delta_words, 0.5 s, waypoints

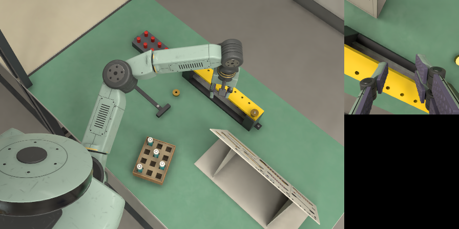R 216 1214 673, 1 100 0, -97 0 23, 40. Base. Camera 1367, 3 90 43, 100 -3 0

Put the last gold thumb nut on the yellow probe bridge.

R left 145 down 59 away 69 ccw 34 B500500500
